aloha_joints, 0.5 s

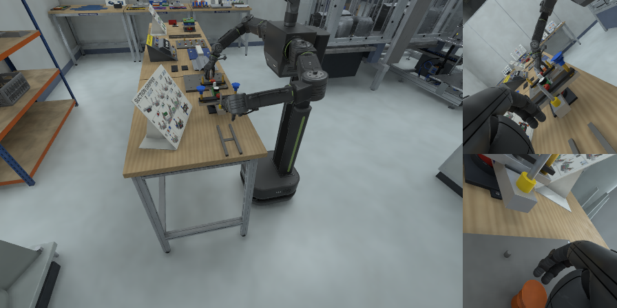R joints 74 88 -102 108 102 -30 -33, 424 -372 934, 0 0 -100, 76 65 0, 48, tips 12 9 105, 20 69 105, 5 69 105, -8 33 55, -18 33 51. L joints 82 77 -91 82 147 -81 -94, 445 354 1070, 0 -34 -94, -1 94 -34, 52, tips 13 -7 105, 20 -71 106, 6 -72 105, -9 -34 55, -18 -33 50. Torso joints 801. Base. Camera 655 1177 1595, -19 -71 -67, -97 23 2
[1.438, 1.344, -1.587, 1.435, 2.566, -1.413, -1.640, 0.64, 0.013, -0.007, 0.105, 0.020, -0.071, 0.106, 0.006, -0.072, 0.105, -0.009, -0.034, 0.055, -0.018, -0.033, 0.050, 1.288, 1.538, -1.775, 1.887, 1.775, -0.521, -0.585, 0.59, 0.012, 0.009, 0.105, 0.020, 0.069, 0.105, 0.005, 0.069, 0.105, -0.008, 0.033, 0.055, -0.018, 0.033, 0.051, 0.801, 0.000, 0.000, 0.000]

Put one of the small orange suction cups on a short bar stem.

[1.438, 1.344, -1.587, 1.436, 2.566, -1.413, -1.640, 0.65, 0.013, -0.007, 0.105, 0.020, -0.072, 0.106, 0.006, -0.072, 0.105, -0.009, -0.034, 0.056, -0.017, -0.033, 0.050, 1.248, 1.510, -1.795, 1.858, 1.784, -0.465, -0.612, 0.59, 0.012, 0.009, 0.105, 0.020, 0.069, 0.105, 0.005, 0.069, 0.105, -0.008, 0.033, 0.055, -0.018, 0.033, 0.051, 0.801, 0.000, 0.000, 0.000]
